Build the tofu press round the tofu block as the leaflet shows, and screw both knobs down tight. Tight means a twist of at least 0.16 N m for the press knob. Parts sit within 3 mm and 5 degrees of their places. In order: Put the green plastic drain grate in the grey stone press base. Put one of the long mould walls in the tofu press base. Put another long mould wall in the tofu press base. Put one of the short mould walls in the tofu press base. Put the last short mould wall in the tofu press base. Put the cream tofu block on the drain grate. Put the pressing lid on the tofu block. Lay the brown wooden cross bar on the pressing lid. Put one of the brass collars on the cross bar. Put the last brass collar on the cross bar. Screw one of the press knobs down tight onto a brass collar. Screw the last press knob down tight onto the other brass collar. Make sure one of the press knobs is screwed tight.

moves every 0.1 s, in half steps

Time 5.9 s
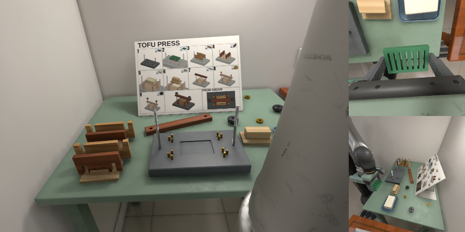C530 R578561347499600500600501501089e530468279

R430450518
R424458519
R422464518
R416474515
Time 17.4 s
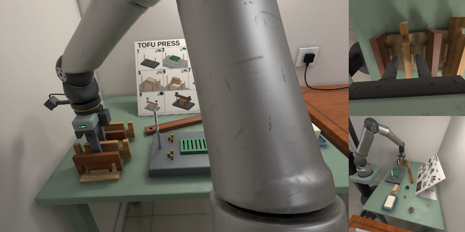C530 R442587359501600499494501600036e507482316

R500500500500500502464
hold
hold
R500500500
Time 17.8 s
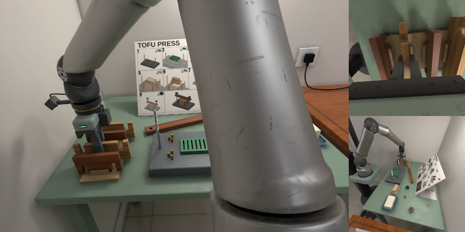C530 R442587359500600498494502600011e507482316

hold
hold
R500496500
R500490500
R500480500
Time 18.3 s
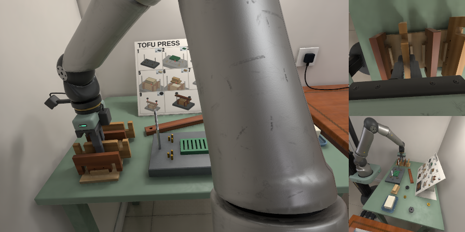C530 R443586359500600498494502600011e508482316

R500472500
R498462500
R498450500e510490486
R500440500
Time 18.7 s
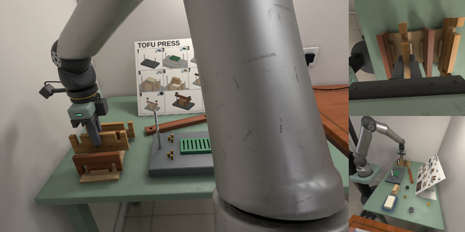C530 R442577359500600499493501600011e509480313

R503434503
R508434508
R515438514500502498500
R523446524500504498500
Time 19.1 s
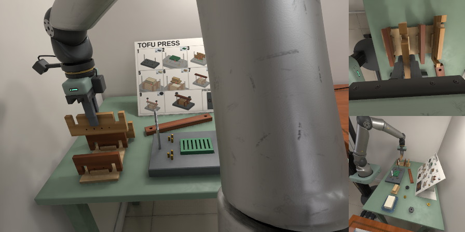C530 R444563361500600499494501600011e511477307

R531454534500506500500
R542464539500508500500
R551472535500506500500
R558482526500504500500
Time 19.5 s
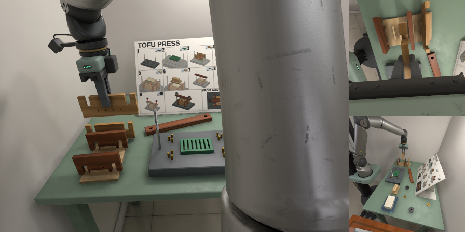C530 R453555369500600499499501600011e515475305

R564492517
R568494508
R567492502
R568496500
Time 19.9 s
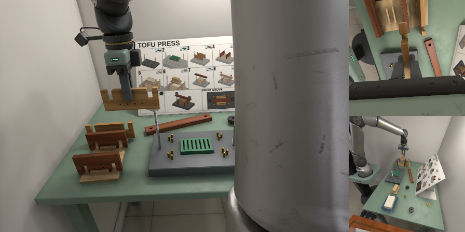C530 R468553371500600499500501600011e519473299

R568500498
R572502499
R574500499
R574498499
